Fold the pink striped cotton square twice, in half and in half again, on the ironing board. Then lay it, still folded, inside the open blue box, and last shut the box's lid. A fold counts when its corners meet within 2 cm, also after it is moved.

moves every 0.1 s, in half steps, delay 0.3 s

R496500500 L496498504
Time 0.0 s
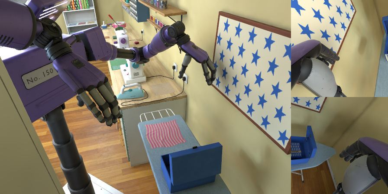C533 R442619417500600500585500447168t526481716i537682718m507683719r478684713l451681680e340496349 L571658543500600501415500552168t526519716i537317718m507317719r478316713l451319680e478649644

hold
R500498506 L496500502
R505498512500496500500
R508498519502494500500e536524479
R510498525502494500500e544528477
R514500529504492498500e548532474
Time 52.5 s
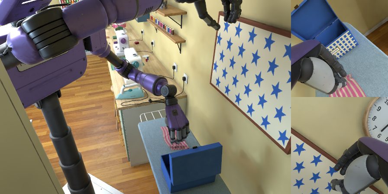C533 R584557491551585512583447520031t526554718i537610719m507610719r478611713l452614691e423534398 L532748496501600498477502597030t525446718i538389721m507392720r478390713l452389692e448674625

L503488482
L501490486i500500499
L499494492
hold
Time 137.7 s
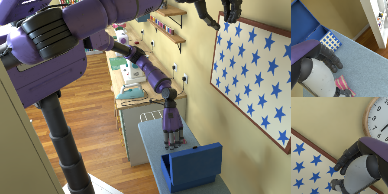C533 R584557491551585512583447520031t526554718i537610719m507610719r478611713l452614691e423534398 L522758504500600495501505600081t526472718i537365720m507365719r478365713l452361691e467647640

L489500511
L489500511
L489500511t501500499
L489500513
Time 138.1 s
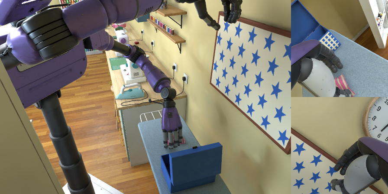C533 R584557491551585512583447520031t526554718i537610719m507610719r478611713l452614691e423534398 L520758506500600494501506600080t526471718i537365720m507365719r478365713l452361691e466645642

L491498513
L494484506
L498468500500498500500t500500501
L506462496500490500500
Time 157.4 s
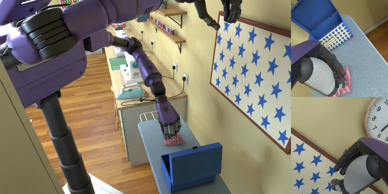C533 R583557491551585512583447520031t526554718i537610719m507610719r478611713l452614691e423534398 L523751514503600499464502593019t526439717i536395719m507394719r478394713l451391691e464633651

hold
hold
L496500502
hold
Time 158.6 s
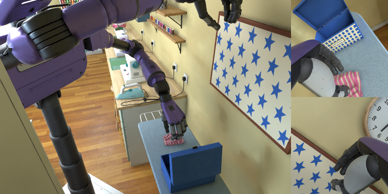C533 R584557491551585512583448520031t526554718i537610719m507610719r478611713l452614691e423534398 L528748511501600500450501587057t526459718i536377719m507376719r478376713l452372691e461640649

L496500502502466498500
L496502504504466498500
L498500502504466498500
L498502502502466498500
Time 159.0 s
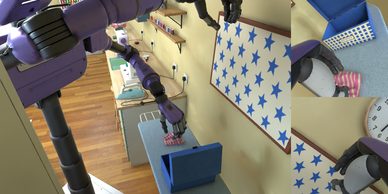C533 R584557491551585512583448520031t526554718i537610719m507610719r478611713l452614691e423534399 L528748512502600499428502570058t526460718i536376719m507376719r478375713l452372691e450652647

L498500502502466498500
L496500504504466500500
L498498502504466500500
L498500500502466500500
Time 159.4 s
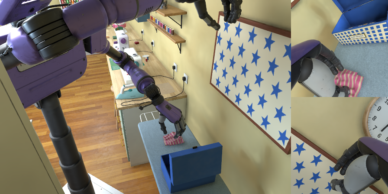C533 R584557491551585512583448520031t526554718i537610719m507610719r478611713l452614691e423534399 L528748512503600499412503547058t526460718i536376719m507376719r478375713l452372691e438666640

L496500500502466500500
L496500500504466500500
L498500502504466498500e500554416
L498500500504466500500
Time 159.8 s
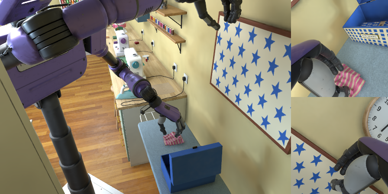C533 R584557491551585512583448520031t526554718i537610719m507610719r478611713l452614691e423534399 L529748513503600499402503521058t526460718i536376719m507376719r478375713l452372691e429678630

L498502500502468500500
L494508500502472500500
L492518503504474500500
L490524503504478500500
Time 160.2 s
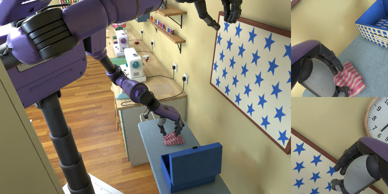C533 R584557491551585512583448520031t526554718i537610719m507610719r478611713l452614691e423534398 L529748514504600500400504491058t526460718i536376719m507376719r478375713l452372691e424688617

L490528501502482500500
L490534501502486500500
L492536501502492500500e511512465
L496530502
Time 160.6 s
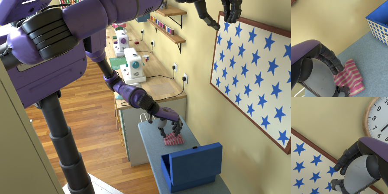C533 R584557491551585512583447520031t526554718i537610719m507610719r478611713l452614691e423534398 L527753514504600502404504473058t526460718i536376719m507376719r478375713l452372691e419693607

L498520504500502500500
L496508504500508500500
L492504507500512500500t501501500
L493504509500514500500
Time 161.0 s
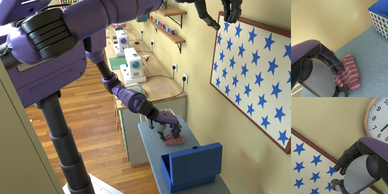C533 R584557491551585512583447520031t526554718i537610719m507610719r478611713l452614691e423534398 L527759514504600502405504470058t525460718i536376719m507376719r478375713l452372691e418694605

L493504509500516498500
L493504509500516498500
L493504509500516498500t497503500
L493504509500514498500
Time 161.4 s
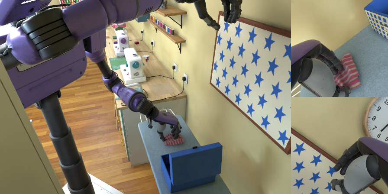C533 R584557491551585512583447520031t526554718i537610719m507610719r478611713l452614691e423534398 L526759515503600502402504478057t528459717i536376719m507376719r478375713l452372691e419691611

L495504508500512500500t496503501
L495504508500508500500t496503501
L494504506500506498500t496503501
hold
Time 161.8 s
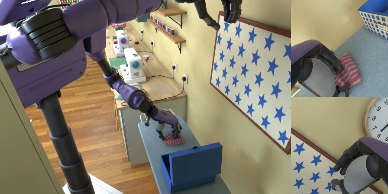C533 R584557491551585512583447520031t526554718i537610719m507610719r478611713l452614691e423534398 L526759516504600501401504490057t528459717i536376719m507376719r478375713l452372691e420688618

Lt496504500
hold
hold
L496488504
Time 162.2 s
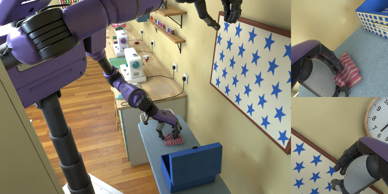C533 R583557491551585512583447520031t526554718i537610719m507610719r478611713l452614691e423534398 L525759516504600501400504493057t527459718i536376719m507376719r478375713l452372691e420687620

L496470502502502500500e529502488
L502456498502508500500t501500500e542492497
L506456496500516500500t502498500e549484506
L510468493500526500500
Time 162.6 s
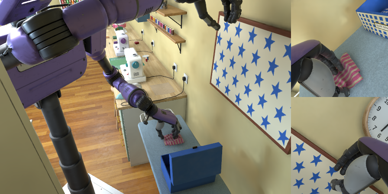C533 R584557491551585512583447520031t526554718i537610719m507610719r478611713l452614691e423534398 L525756517504600501400504493061t524463718i536376719m507376719r478375713l452372691e420686621

L512484493500532502500t502498500
L512492493498534502500t501499500
L512492493498534502500
L511490491498534500500
